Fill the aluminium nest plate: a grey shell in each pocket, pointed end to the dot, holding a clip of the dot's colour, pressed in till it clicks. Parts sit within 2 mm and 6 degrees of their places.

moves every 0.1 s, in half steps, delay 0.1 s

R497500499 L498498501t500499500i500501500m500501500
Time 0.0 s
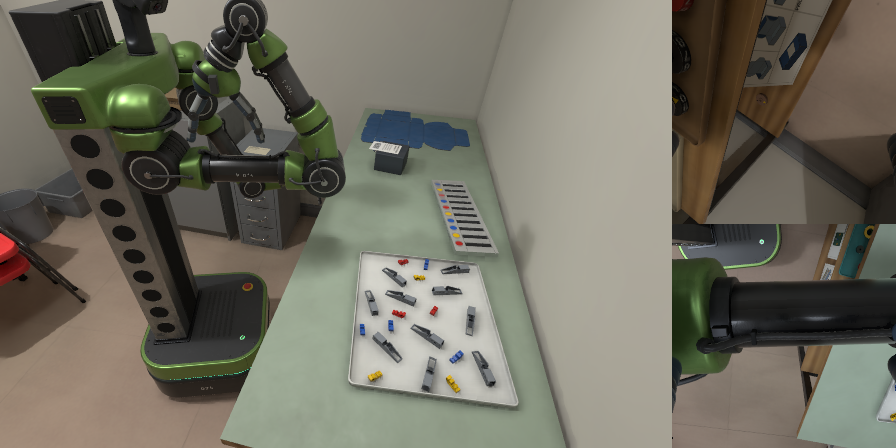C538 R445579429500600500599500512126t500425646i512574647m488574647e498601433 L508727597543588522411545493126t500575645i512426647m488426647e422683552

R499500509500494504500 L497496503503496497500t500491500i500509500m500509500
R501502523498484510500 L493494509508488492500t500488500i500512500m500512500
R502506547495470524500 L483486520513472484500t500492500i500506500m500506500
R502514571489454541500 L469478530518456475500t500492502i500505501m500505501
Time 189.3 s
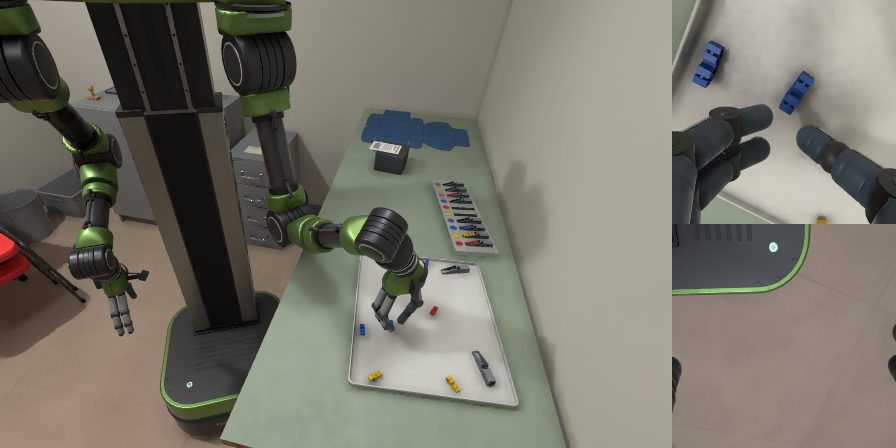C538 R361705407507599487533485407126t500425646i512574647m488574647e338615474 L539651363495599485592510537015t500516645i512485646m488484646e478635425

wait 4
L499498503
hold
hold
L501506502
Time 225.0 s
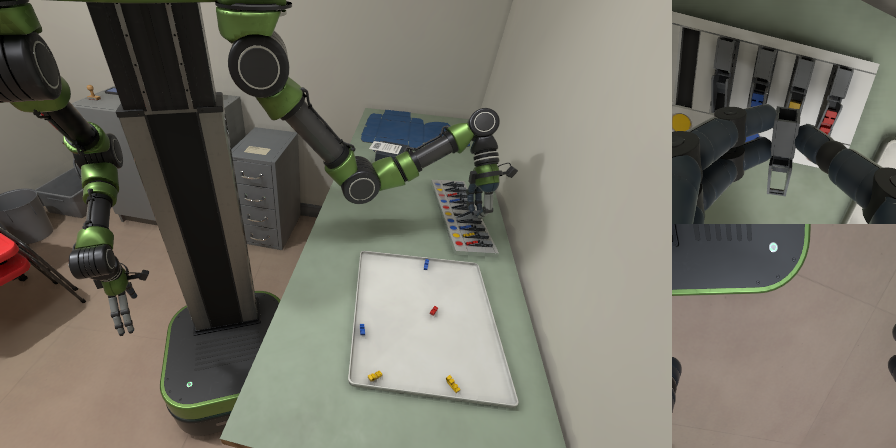C538 R361705407507599487533485407126t500425646i512574647m488574647e338615474 L609638450513599503509502400010t500515645i512487646m488487647e522617453

L542554599505518507500
L525552565505516511500
L512542534503512512500
L503526512501508508500
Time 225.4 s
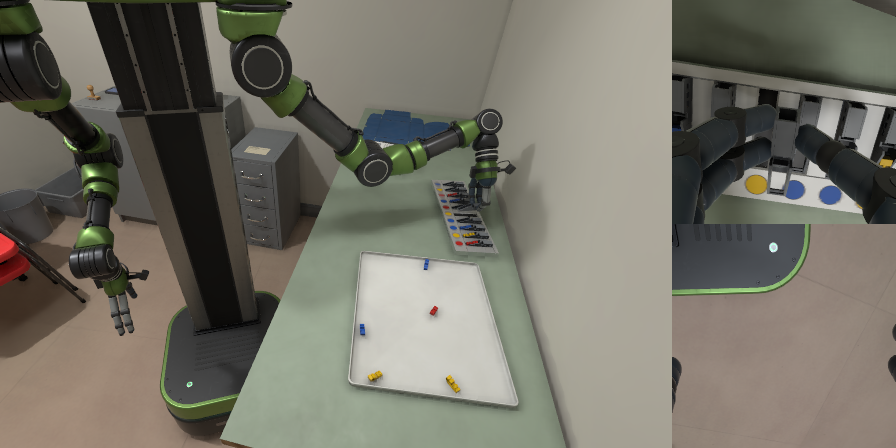C538 R361705407507599486533485407126t500425646i512574647m488574647e338615474 L617646469511599504500504400010t500515645i512487646m488487647e530609461

hold
hold
hold
hold
hold
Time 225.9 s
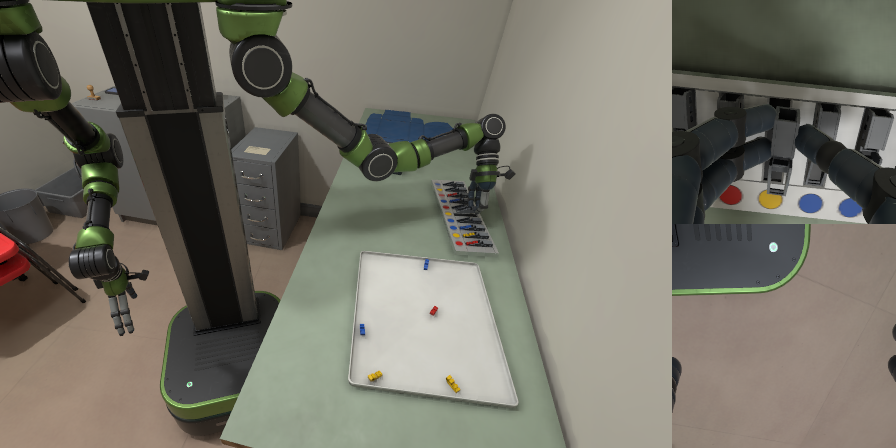C538 R361705407507599487533485407126t500425646i512574647m488574647e338615474 L618650470507600504496504400010t500515645i512487646m488487647e532606462

hold
L499498498
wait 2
L502500504501498497500
L504502509503496497500
L503506507
L500510504
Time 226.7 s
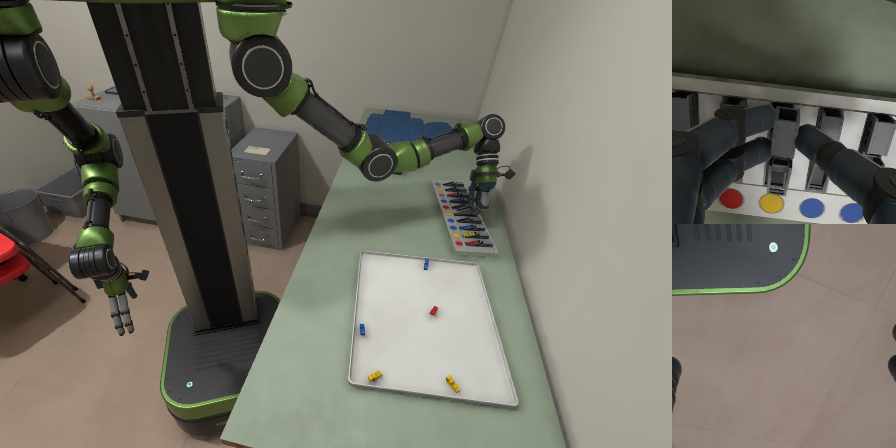C538 R361705407507599487533485407126t500425646i512574647m488574647e338615474 L618650471509600505497505400010t500515645i512487646m488487647e532606462

L498514501
L498514501
L497512499
L496510500501500502500
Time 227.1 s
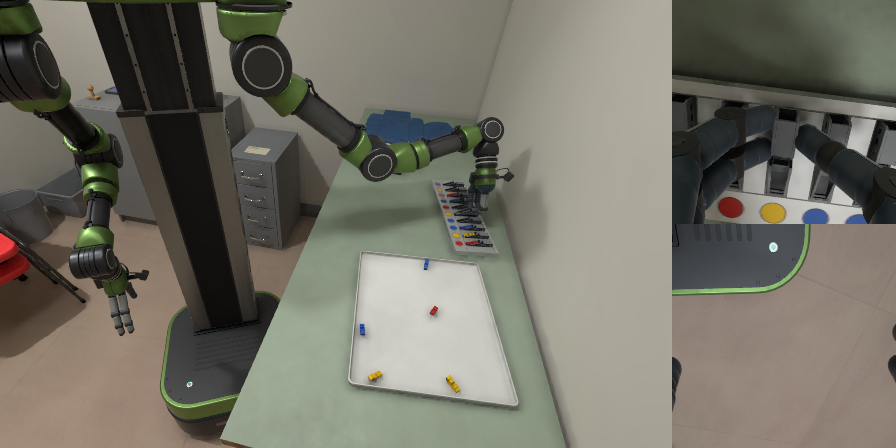C538 R361705407507599487533485407126t500425646i512574647m488574647e338615474 L619653471509599505498506400010t500515645i512487646m488487647e532607462

L493508499500500504500
L493504499501500506500
L496502500499500509500
L500500500501500508500
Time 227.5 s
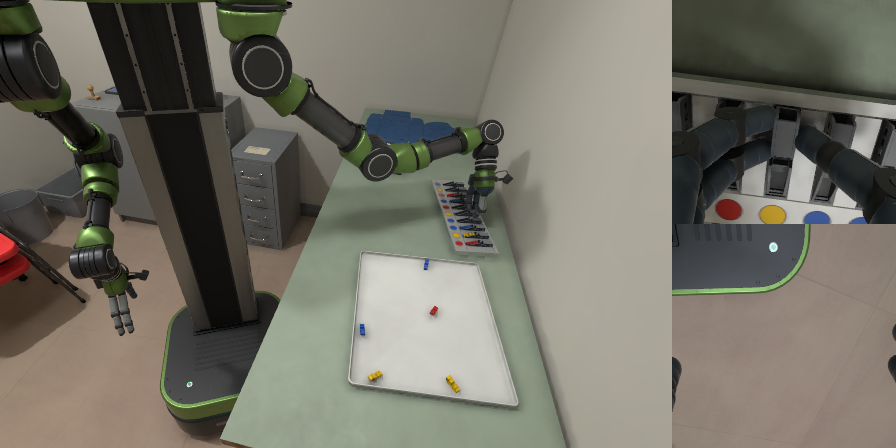C538 R361705407507599487533485407126t500425646i512574647m488574647e338615474 L618654471506600506498506400010t500515645i512487646m488487647e532606462

L500500500501500506500
hold
hold
hold
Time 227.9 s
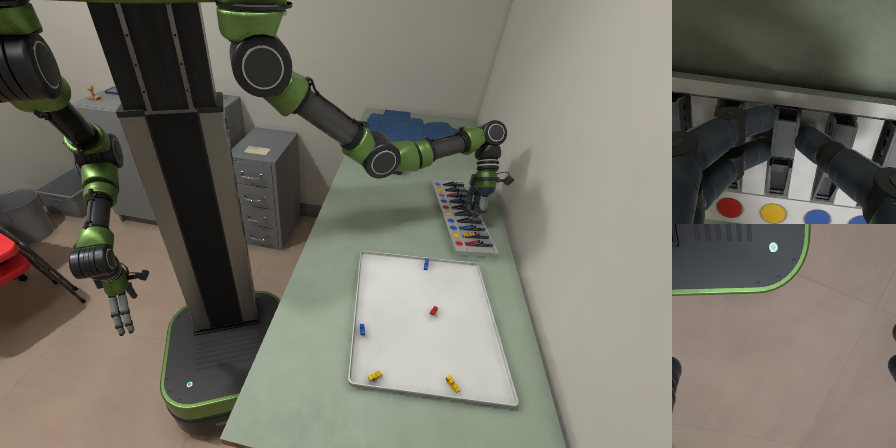C538 R361705407507599487533485407126t500425646i512574647m488574647e338615474 L618655472502600506498506400010t500515645i512487646m488487647e534604463

Lt500494498i500505499m500506498
L499498498t500498499i500502499m500502499
Lt500501500i500499500m500499500
Lt500502500i500498500m500498500
Lt500503500i500497500m500497500
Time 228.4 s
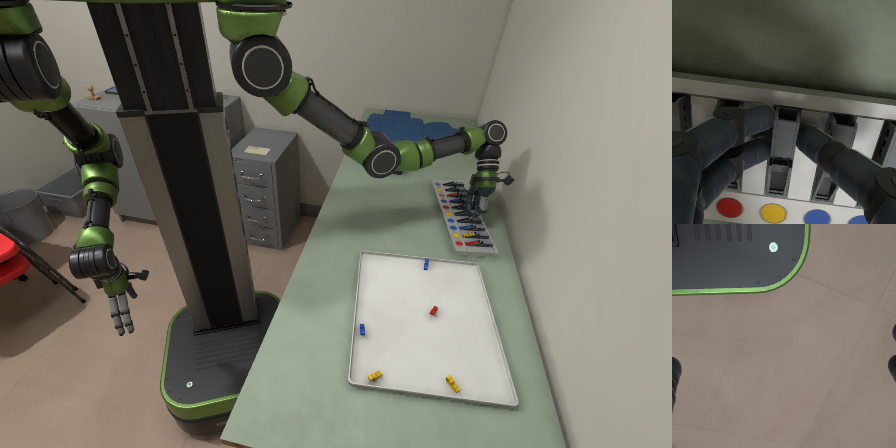C538 R361705407507599487533485407126t500425646i512574647m488574647e338615474 L618655472503600506498506400013t500516645i512486647m488485647e534604463

hold
Lm500498500
Lt500502500
L497494499
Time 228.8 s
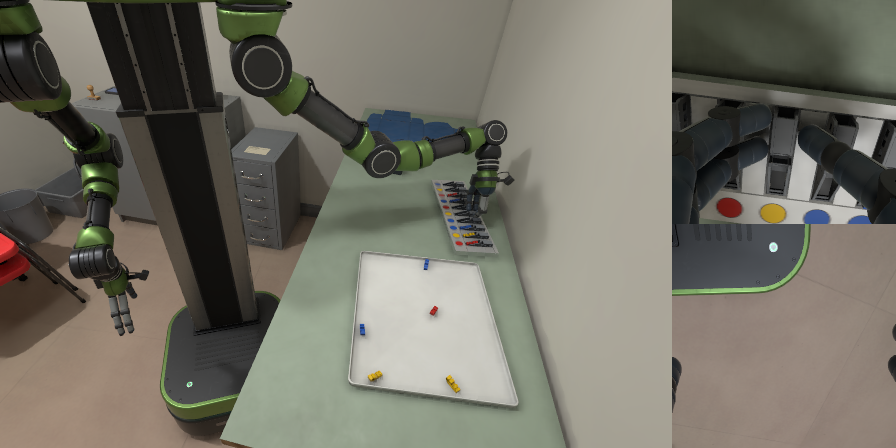C538 R361705407507599487533485407126t500425646i512574647m488574647e338615474 L618655471503600506498506400017t500517645i512484647m488483647e534604463

L497480499
L495460493501498497500
L485440465499492487500i500498500m500499500
L468430431498488479500
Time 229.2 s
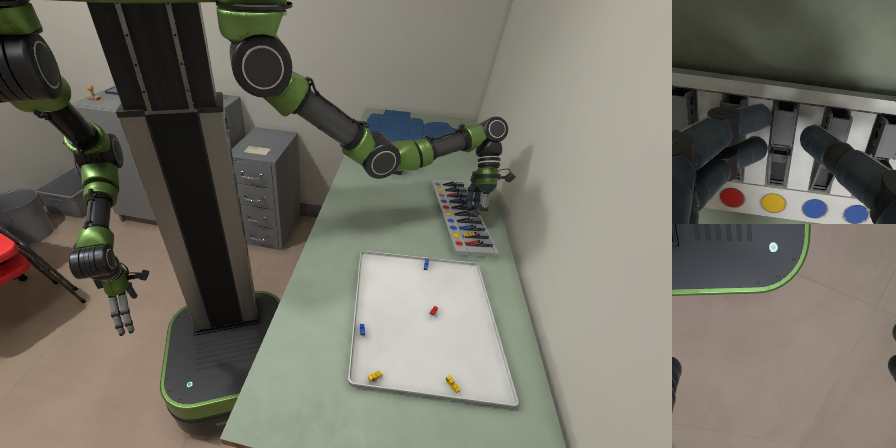C538 R361705407507599487533485407126t500425646i512574647m488574647e338615474 L618651471503600506498506400019t500519645i512484647m488483647e534604462

L451436395496488476500
L441446371494494481500t500500501
L435460356493500488500
L434470350491506495500
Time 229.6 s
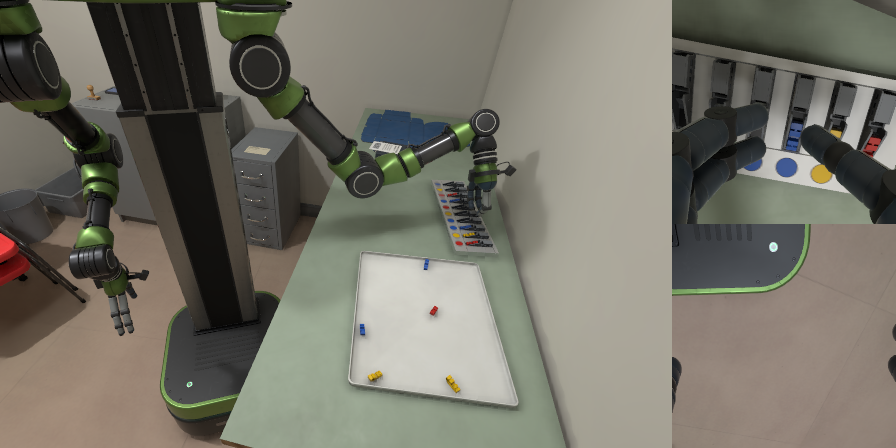C538 R361705407507599487533485407126t500425646i512574647m488574647e338615474 L611640454516599504505504400020t500519645i512482647m488482647e524616455

L433478348493510499500
L435482347494512501500
L435488347495516504500
L435490347496518506500
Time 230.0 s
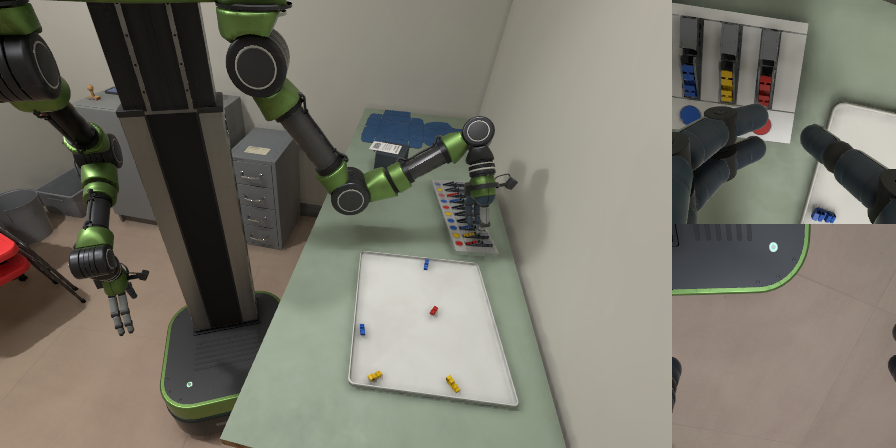C538 R361705407507599487533485407126t500425646i512574647m488574647e338615474 L600637428518598500499500400020t500519646i512482647m488482647e516623445

L436494349497522508500
L434498350497522508500
L434502350499524509500
L436504349502526510500
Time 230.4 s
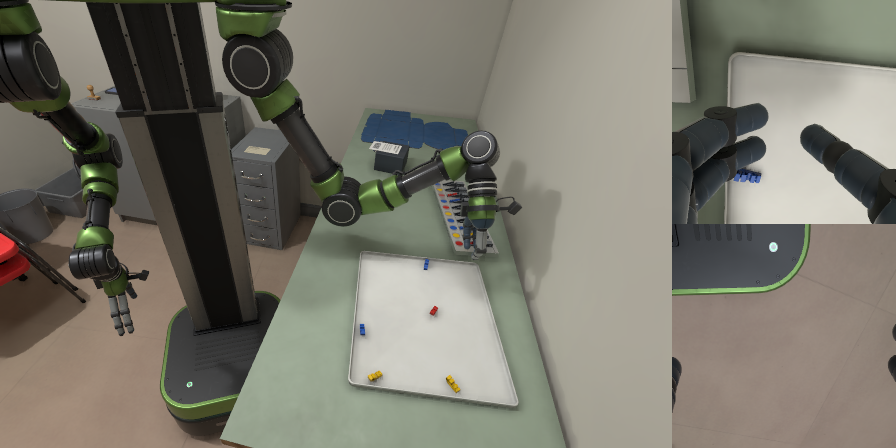C538 R361705407507599487533485407126t500425646i512574647m488574647e338615474 L590636402513599497487499401020t500519646i512482647m488482647e512625436

L436508349507526510500
L436512349507528512500
L436516349513528514500
L436520349513530516500
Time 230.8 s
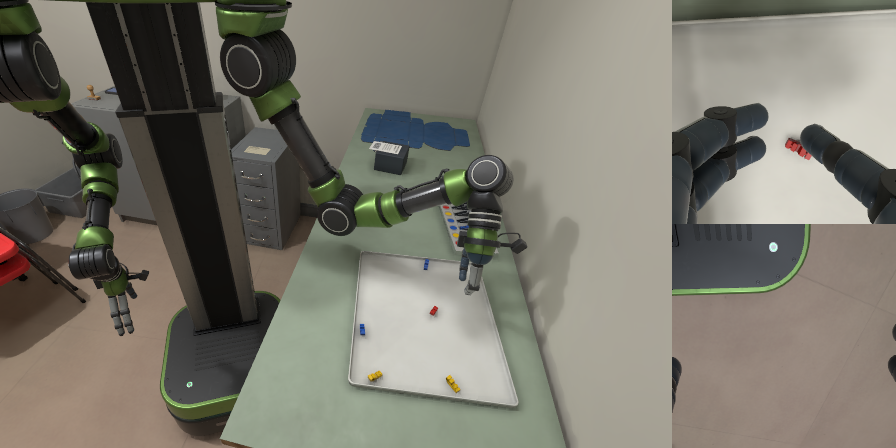C538 R361705407507599487533485407126t500425646i512574647m488574647e338615474 L579638376506600500472501404020t500519646i512482647m488482647e510624425

L436526349518532516500
L438532353520534517500
L443540366519528514500
L451546384512522508500
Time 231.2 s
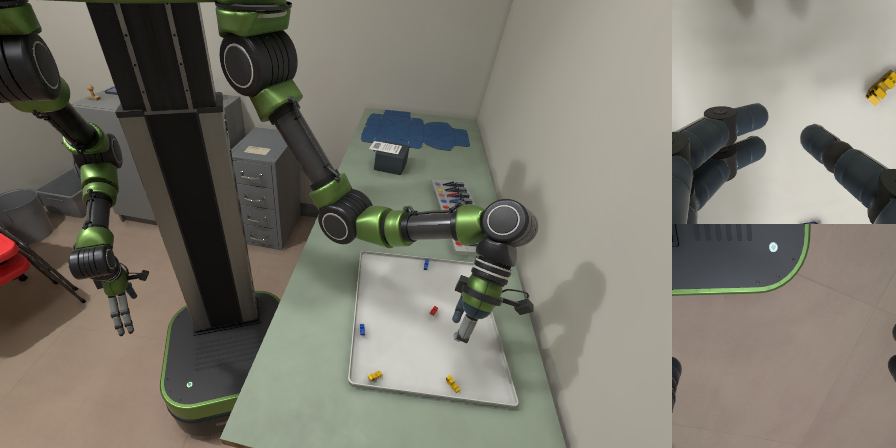C538 R361705407507599487533485407126t500425646i512574647m488574647e338615474 L569643351497599511454508412020t500519646i512482647m488482647e512617410

L464546420506514504500
L476540454501508502500
L487526479
L495512493
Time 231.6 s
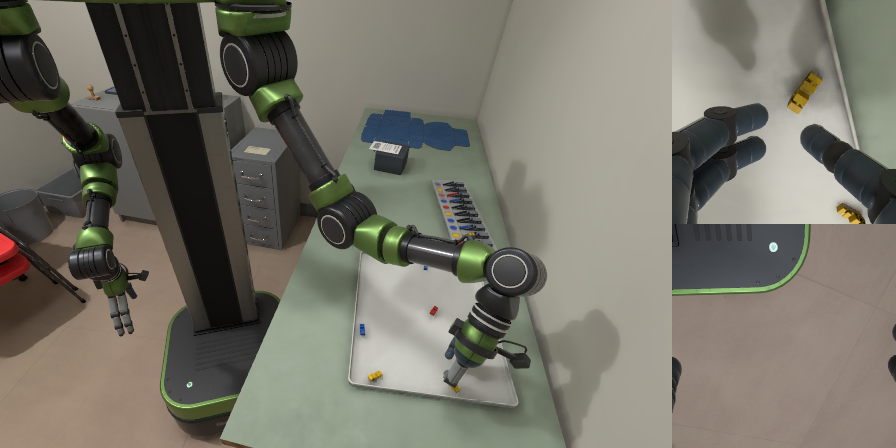C538 R361705407507599487533485407126t500425646i512574647m488574647e338615474 L563651338495599516446511416020t500519646i512482647m488482647e512612400

hold
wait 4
L499496503
hold
hold
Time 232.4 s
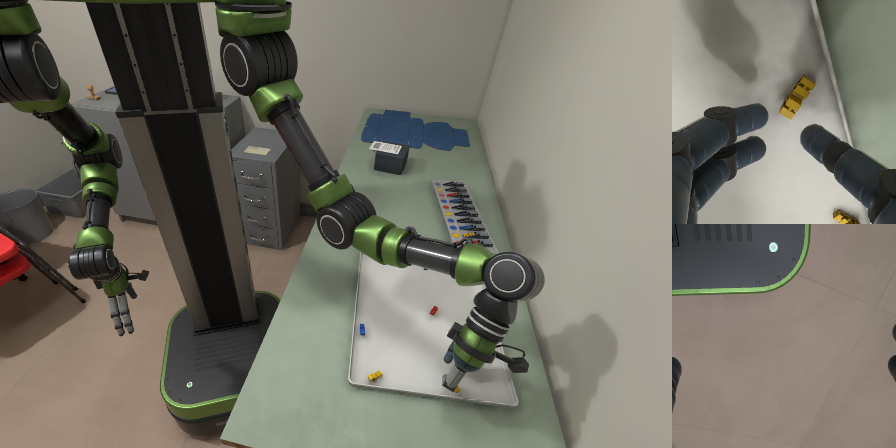C538 R361705407507599487533485407126t500425646i512574647m488574647e338615474 L563652337495599515446510416020t500519646i512482647m488482647e512612400

L499498503
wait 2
L497502503t500498499i500502499m500502499
L494506502t500494498i500504499m500504499
L494512502t500498500i500501500m500501500
L496516502t500496499i500503499m500503499
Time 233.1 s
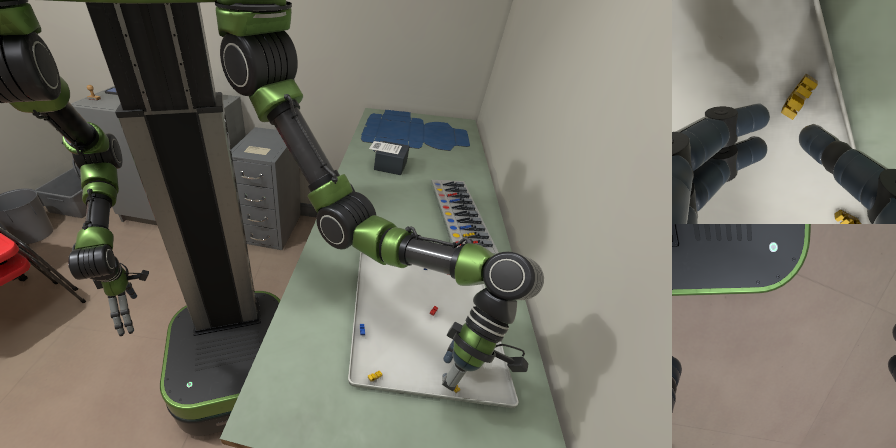C538 R361705407507599487533485407126t500425646i512574647m488574647e338615474 L563652337495599515446510416017t500517645i512483646m488483646e512613400

L499520503t500501501i500501501m500501501
L499522503t500498500i500502500m500502500
L499520503t500501501i500499501m500499501
L496516502t500501500i500499500m500499500
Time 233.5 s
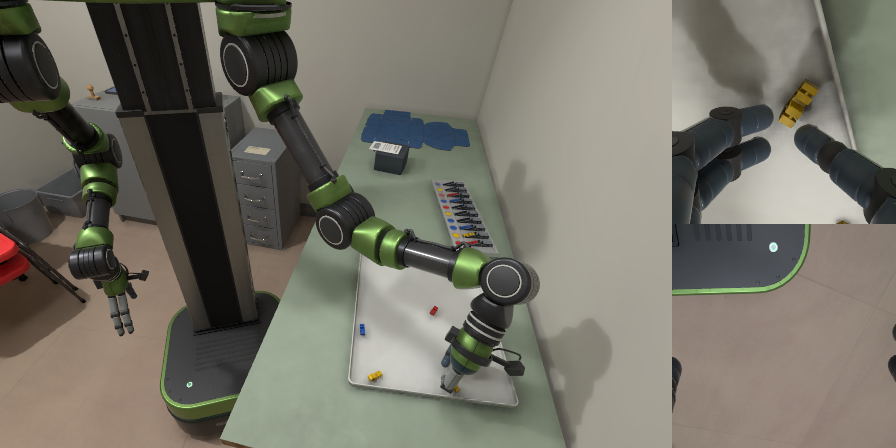C538 R361705407507599487533485407126t500425646i512574647m488574647e338615474 L563656337495599515446510416013t500515645i512485647m488485646e511613401

L498510501m500499500
Lt500501500
hold
Lt500502501i500501500
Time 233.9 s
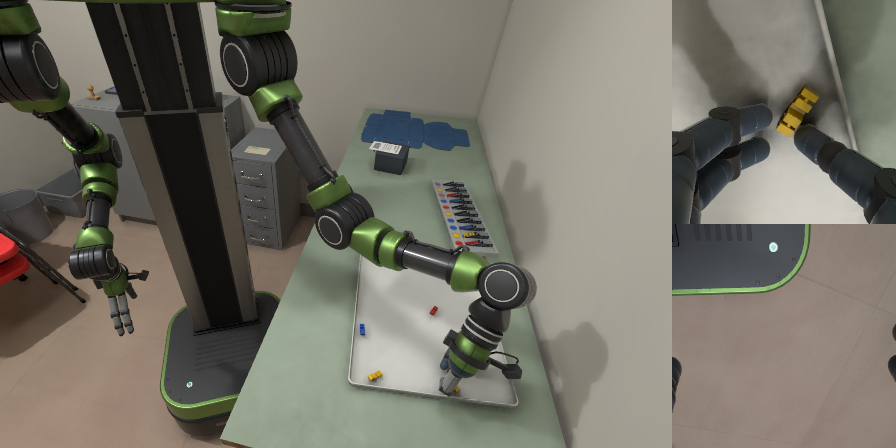C538 R361705407507599487533485407126t500425646i512574647m488574647e338615474 L562658337495599515446510416014t500515645i512484647m488484647e511614401

hold
Lt500503501
Lt500497501i500505500m500505500
hold
Lt500496501i500505500m500505500
Lt500495500i500505500m500505500
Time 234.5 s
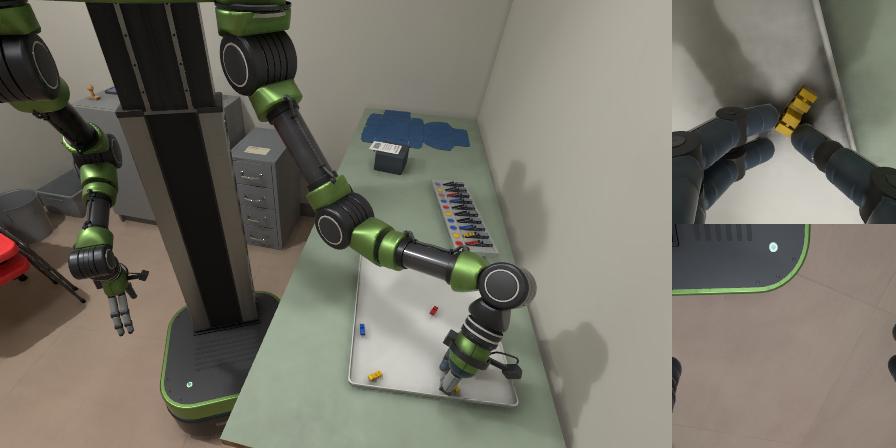C538 R361705407507599487533485407126t500425646i512574647m488574647e338615474 L562658337495599515446510416007t500513645i512488647m488488647e511614401

Lt500497500i500502500m500505500
Lt500501500i500500499m500505500
L497492503t500499500i500503499m500501500
L498474505t500496498i500505498m500502499
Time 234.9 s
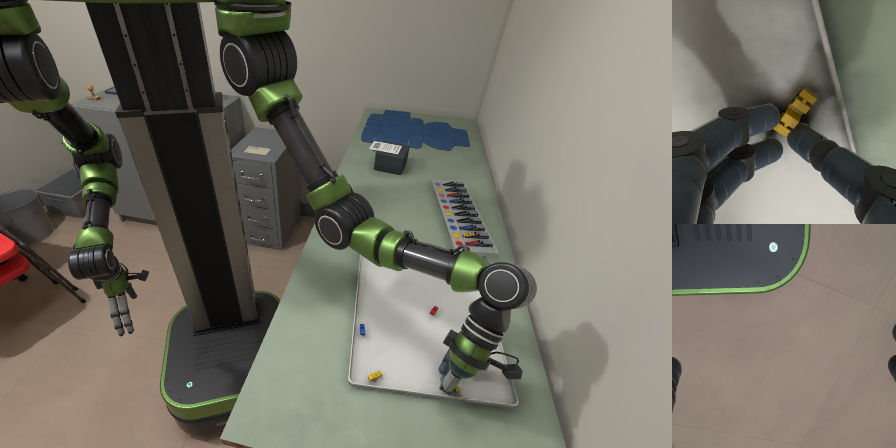C538 R361705407507599487533485407126t500425646i512574647m488574647e338615474 L562658337495599515446510416003t500511646i512489647m488493647e511614401

L506450519496502495500t500492497i500507498m500503498
L523426549488506488500
L537422582478510473500t500494498i500507498
L548430608470516454500i500508497
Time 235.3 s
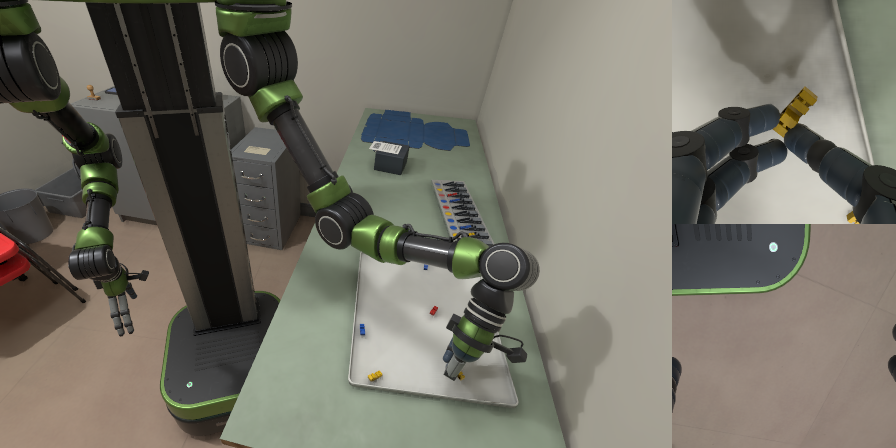C538 R361705407507599487533485407126t500425646i512574647m488574647e338615474 L565650342500599511445509417000t500509645i512489647m488496645e511615403

L552448622472524438500
L552460623482532427500
L550470618499540420500
L548478608518546419500
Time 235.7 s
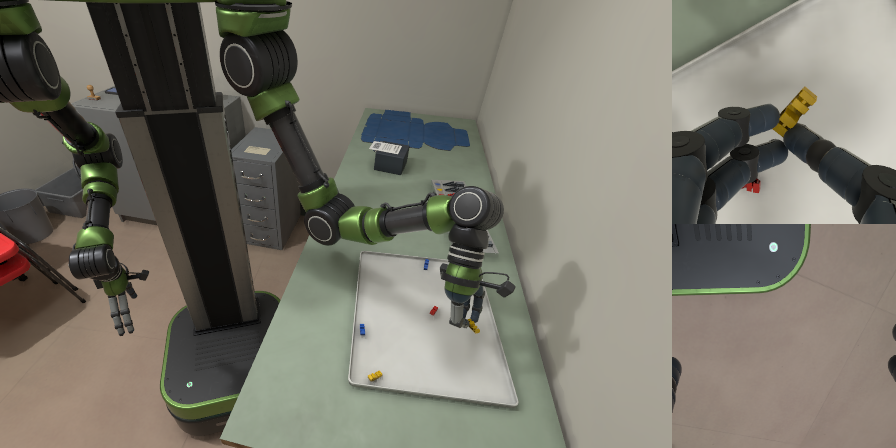C538 R361705407507599487533485407126t500425646i512574647m488574647e338615474 L575641361535594493438518424000t500508645i512489647m488496645e504625417

L544484599534550421500
L540488589549552425500
L537492582560554431500
L535494577570556440500
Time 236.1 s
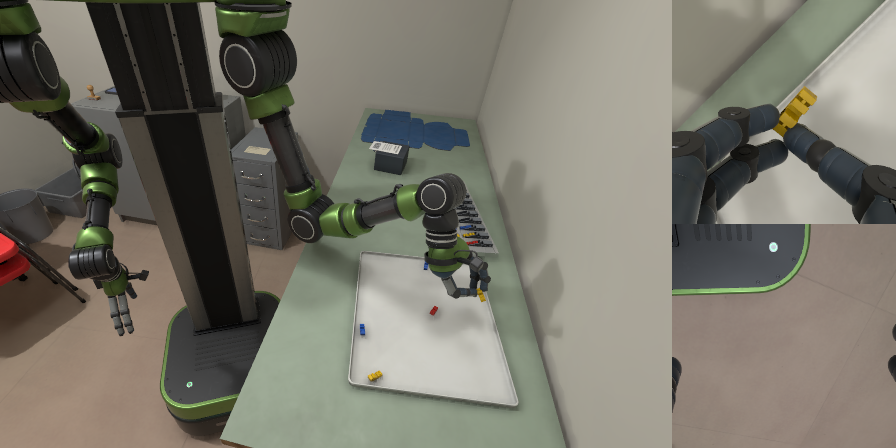C538 R361705407507599487533485407126t500425646i512574647m488574647e338615474 L583638377571570493436559450000t500508645i512489647m488496645e492632427

L534496570574554449500
L532496565573548462500
L527498554564538473500
L519498540549528483500
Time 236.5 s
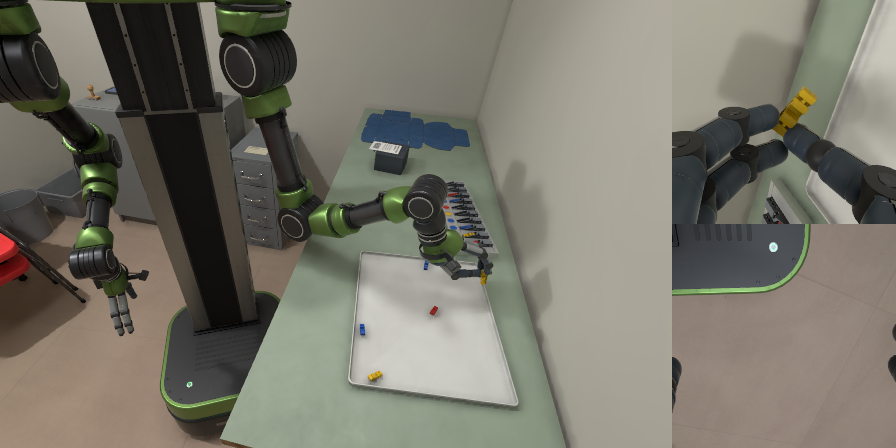C538 R361705407507599487533485407126t500425646i512574647m488574647e338615474 L589636389586551493449586498000t500508645i512489647m488496645e485635431

L512500523533516490500
L505498511
hold
hold
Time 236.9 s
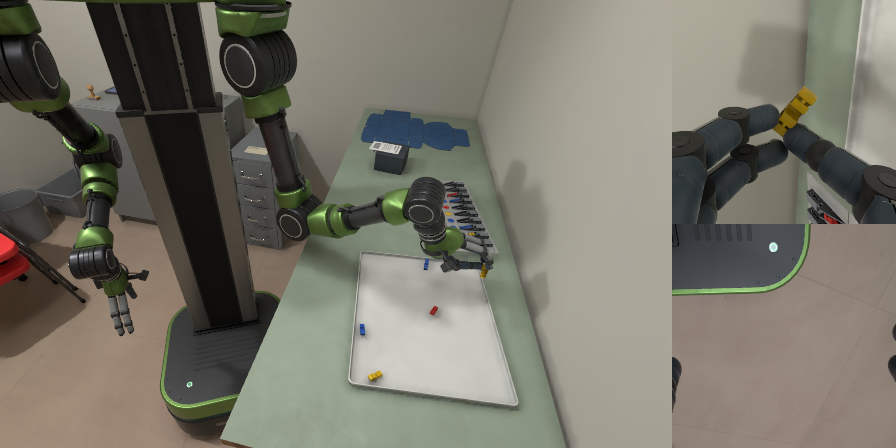C538 R361705407507599487533485407126t500425646i512574647m488574647e338615474 L591636393588547494455587519000t500508645i512489647m488496645e484635432

hold
Lt500496499i500509496
hold
L500500500
hold
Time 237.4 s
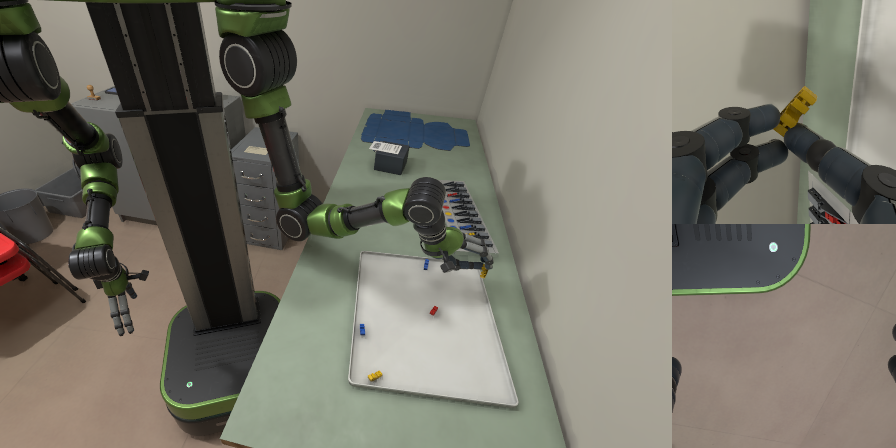C538 R361705407507599487533485407126t500425646i512574647m488574647e338615474 L591636393588547494455587519000t500509645i512489647m488496645e484635431

hold
hold
B499500500
B491497500
B476493500
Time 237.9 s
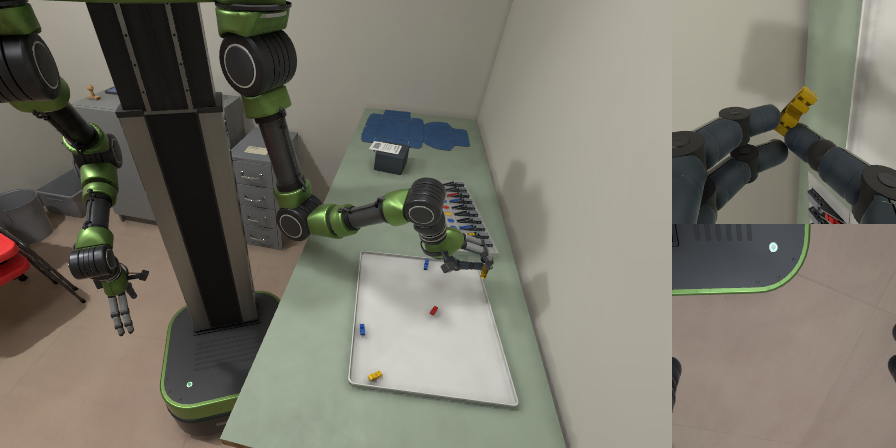C538 R361705407507599487533485407126t500425646i512574647m488574647e338615474 L592637393588547494455587519000t500509645i512489647m488496645e484635432

B462490500
B454488499
B454488499
L499500498500502500500 B462490500
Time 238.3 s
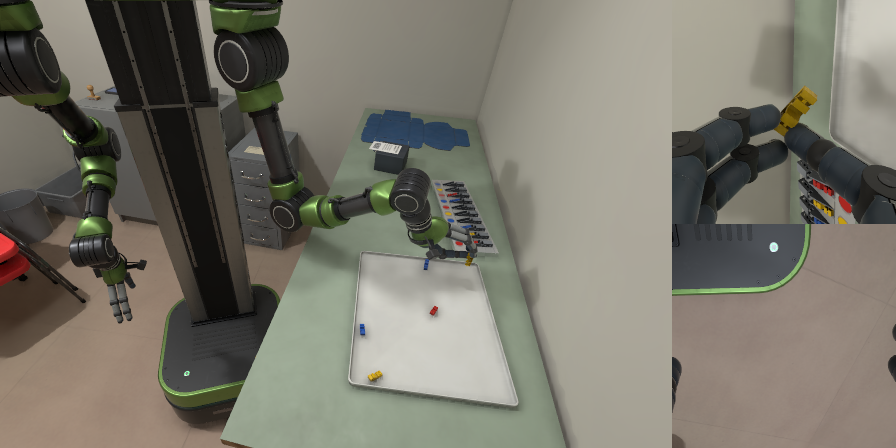C538 R354705420507599487533485407126t500425646i512574647m488574647e331615487 L584636406588547494455587519000t500509645i512489647m488496645e477635444

L502504490 B477494500
hold
hold
hold
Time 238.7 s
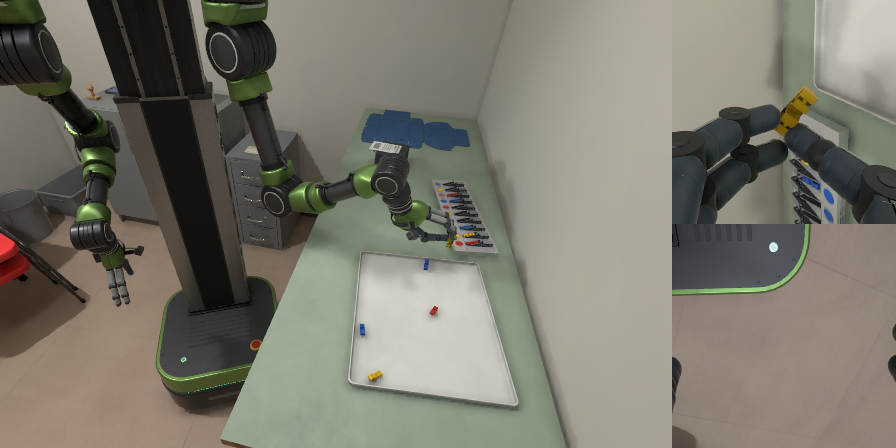C538 R348705431507599486533484407126t500425646i512574647m488574647e325615497 L578636417588547493455587519000t500509645i512489647m488496645e471635454

L499498503
hold
hold
hold
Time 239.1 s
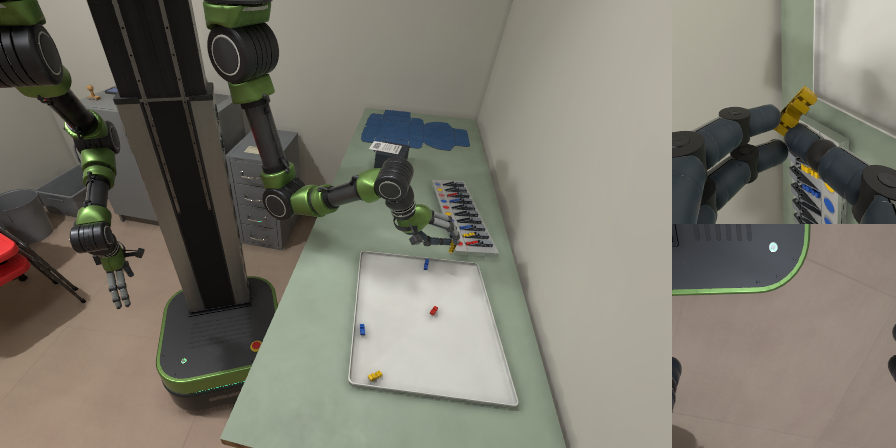C538 R349705430507599487533485407126t500425646i512574647m488574647e326615496 L579637415588547493455587520000t500509645i512489647m488496645e472635454

hold
hold
L507500517501500502500
L517498536503500503500
